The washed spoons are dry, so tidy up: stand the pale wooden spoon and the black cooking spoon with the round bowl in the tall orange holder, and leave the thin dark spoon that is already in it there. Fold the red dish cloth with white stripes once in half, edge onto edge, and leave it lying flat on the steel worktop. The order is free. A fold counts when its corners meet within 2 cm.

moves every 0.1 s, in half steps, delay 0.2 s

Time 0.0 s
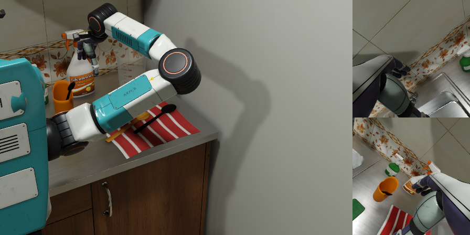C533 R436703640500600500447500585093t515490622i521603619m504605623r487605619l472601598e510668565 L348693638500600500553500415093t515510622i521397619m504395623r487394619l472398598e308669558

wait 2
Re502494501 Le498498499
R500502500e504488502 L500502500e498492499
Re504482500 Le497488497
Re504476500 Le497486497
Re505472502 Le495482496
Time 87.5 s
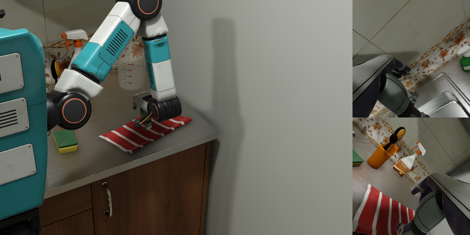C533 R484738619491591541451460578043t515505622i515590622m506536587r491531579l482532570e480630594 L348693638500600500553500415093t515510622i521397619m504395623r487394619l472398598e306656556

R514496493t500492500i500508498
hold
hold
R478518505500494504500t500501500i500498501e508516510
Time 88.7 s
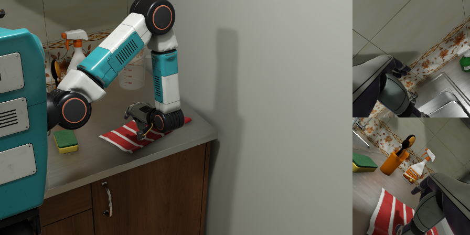C533 R470752622471588538443452567042t515505622i516588622m506536587r491531579l482532570e491644597 L348693639500600500553500415093t515510622i521397619m504395623r487394619l472398598e306656556

R491536500501498503500t500502500
R498528499e513530506
R500520500t500502500
R500512500i500496500r500500499
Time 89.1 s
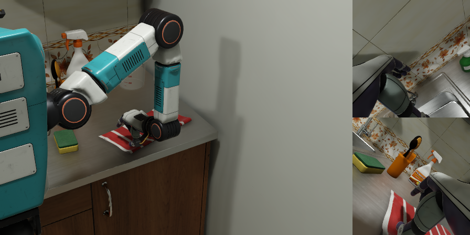C533 R466760623466586538442450564038t515508622i516586623m506536587r491531579l482532570e496653597 L348693638500600500553500415093t515510622i521397619m504395623r487394619l472398598e306656556

R501508498t500507499i500489500m500499497r500499497l501500498
R504502495t500501500i499501500m500500499r500500499l501500500
R505500494m500500501
R508500493
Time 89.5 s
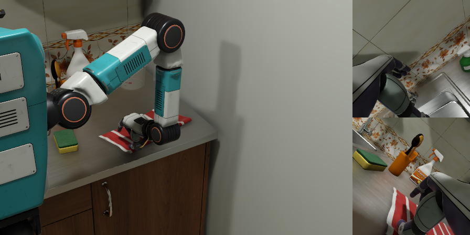C533 R467762623466586538442450564030t515513622i515579623m506536585r491531577l482532569e497655598 L348693638500600500553500415093t515510622i521397619m504395623r487394619l472398598e306656556

R509500491m500500501
R511500490t500498500
R509500489
R505500494t500497500
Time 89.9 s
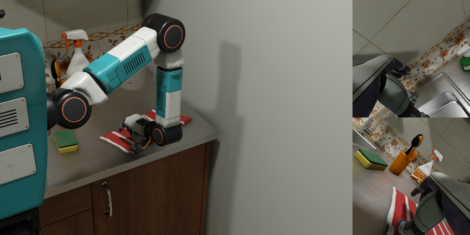C533 R468762621466586538442450564034t515512622i515585623m506536587r491532578l482532570e497655597 L348693638500600500553500415093t515510622i521397619m504395623r487394619l472398598e306656556

hold
hold
R500498500t500497500
R503496499
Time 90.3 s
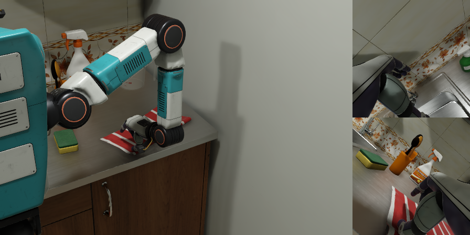C533 R469762620466586538442450564034t515511622i515585623m506536587r491532578l482532570e497655597 L348693638500600500553500415093t515510622i521397619m504395623r487394619l472398598e306656556

R503496497t499497500
R505498494
R506498492t500501500
R507500494
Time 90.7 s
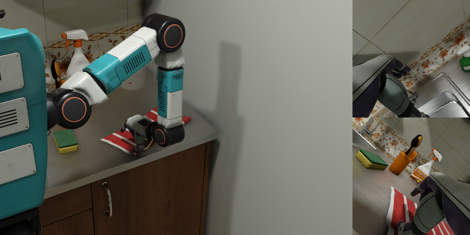C533 R470762620467586538442450564037t515508622i515585623m506536587r491532578l482532570e497655597 L348693639500600500553500415093t515510622i521397619m504395623r487394619l472398598e306656556

R507500494
R505500494
R502498495
hold
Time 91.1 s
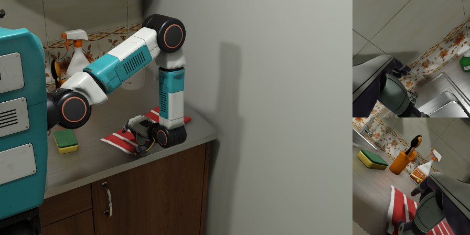C533 R471762619467586538442450564036t515510622i515585623m506536587r491532578l482532570e497655597 L348693639500600500553500415093t515510622i521397619m504395623r487394619l472398598e306656556

hold
R500500500
hold
R500494500
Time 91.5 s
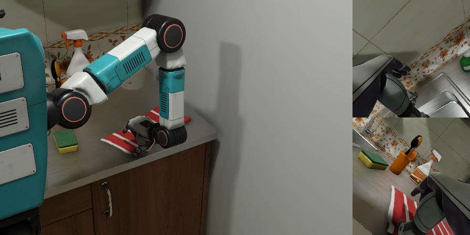C533 R471762618467586538442450564036t515510622i515585623m506536587r491532578l482532570e497655597 L348693639500600500553500415093t515510622i521397619m504395623r487394619l472398598e306656556

R501484498
R504470500
R513458501499502497500t500498500i500502500
R530460501498506495500t500496500i500504500
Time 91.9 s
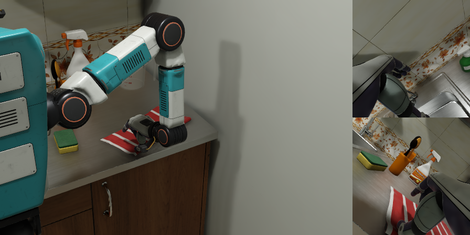C533 R472757618467587538442450564036t515510622i515585623m506536587r491532578l482532570e496652597 L348693639500600500553500415093t515510622i521397619m504395623r487394619l472398598e306656556

R549470502500510491500t500498500i500502500
R569480503499514488500t500496500i500504499
R580486503499516487500t500498500i500502500e490490502
R583488505499518487500t500495500i500504499e491494505
